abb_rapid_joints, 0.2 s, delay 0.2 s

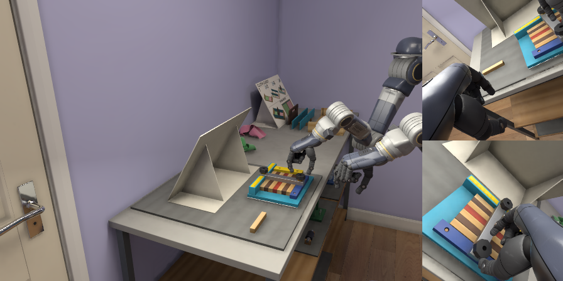R joints -28 32 -20 88 -21 -98 52, 485 41 100, 1 -1 -100, 98 -21 1, 26, tips 15 18 125, 15 75 125, 7 44 74, -10 40 65, -21 39 60. L joints 15 -4 14 136 27 -91 -26, 374 259 146, 17 -2 -99, -98 14 -17, 26, tips 15 -19 124, 15 -75 125, 7 -44 74, -10 -40 66, -22 -39 59. Torso joints 632. Base. Camera 617 1178 596, 15 -94 -32, -99 -15 -4
T_ROB_R: MoveAbsJ [-27.8,32.0,-20.2,88.4,-21.4,-97.7,52.2], vmax, fine, tool0;
T_ROB_R: g_MoveTo 26.4;
T_ROB_R: Set_thumb [14.6,18.2,124.7];
T_ROB_R: Set_index [15.3,75.4,125.4];
T_ROB_R: Set_middle [6.6,43.8,74.0];
T_ROB_R: Set_ring [-9.8,40.3,64.7];
T_ROB_R: Set_little [-21.4,38.9,59.5];
T_ROB_L: MoveAbsJ [15.1,-3.6,13.8,135.9,26.7,-91.4,-25.8], vmax, fine, tool0;
T_ROB_L: g_MoveTo 26.1;
T_ROB_L: Set_thumb [15.0,-18.5,124.2];
T_ROB_L: Set_index [15.2,-75.4,125.1];
T_ROB_L: Set_middle [6.6,-43.7,74.1];
T_ROB_L: Set_ring [-10.0,-40.5,65.7];
T_ROB_L: Set_little [-21.6,-39.4,59.5];
Set_torso [632.1];
Set_base [0.0,0.0,0.0];

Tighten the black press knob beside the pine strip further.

T_ROB_R: MoveAbsJ [-18.1,33.0,-18.5,90.3,-5.3,-87.6,23.4], vmax, fine, tool0;
T_ROB_R: g_MoveTo 26.7;
T_ROB_R: Set_thumb [14.3,18.3,124.8];
T_ROB_R: Set_index [15.9,75.2,125.5];
T_ROB_R: Set_middle [6.6,43.8,74.3];
T_ROB_R: Set_ring [-9.9,40.3,65.4];
T_ROB_R: Set_little [-20.7,39.5,58.9];
T_ROB_L: g_MoveTo 26.0;
T_ROB_L: Set_thumb [15.2,-18.5,124.2];
T_ROB_L: Set_index [14.8,-75.6,124.9];
T_ROB_L: Set_middle [6.6,-43.7,74.2];
T_ROB_L: Set_ring [-10.0,-40.5,65.8];
T_ROB_L: Set_little [-21.2,-39.3,58.9];
Set_base [0.1,0.0,0.0];
